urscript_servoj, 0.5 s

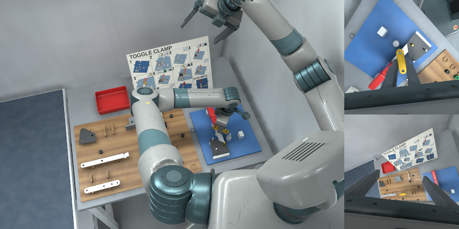R joints 84 -10 -49 70 62 -97 72, 683 220 557, 23 43 -87, -2 -89 -45, 128. L joints 63 25 -91 98 63 -82 -31, 542 78 108, 0 1 -100, -95 30 0, 22. Torso joints 928. Camera -100 211 1292, 50 8 -86, 13 -99 -1
servoj([1.4724, -0.1696, -0.8549, 1.2131, 1.0866, -1.6921, 1.2609]) # right
rq_move(0) # right
servoj([1.0983, 0.4329, -1.5953, 1.7191, 1.1061, -1.4266, -0.5450]) # left
rq_move(212) # left
set_torso([0.928])

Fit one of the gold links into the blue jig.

servoj([1.0844, 0.3712, -1.6106, 1.6283, 1.0990, -1.3875, -0.6324]) # left
rq_move(255) # left
